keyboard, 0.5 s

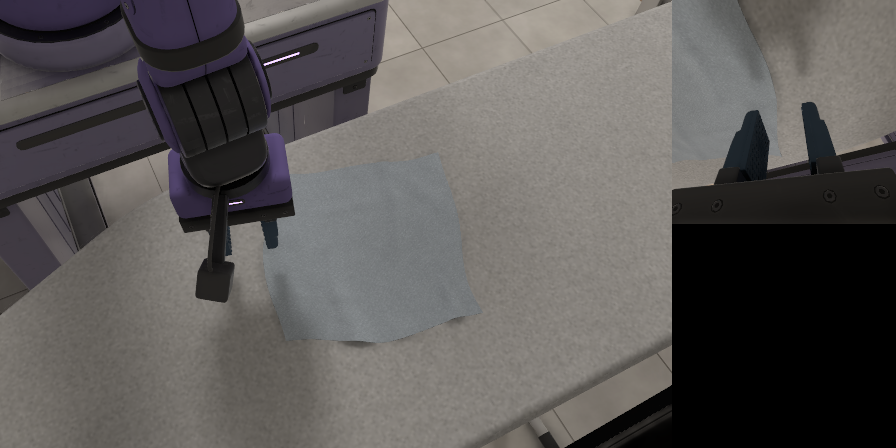R -72 530 312, 5 100 0, -98 5 -17, 32. Camera 1468, 2 86 52, 100 -2 0

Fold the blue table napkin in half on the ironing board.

> d3 f6 w6
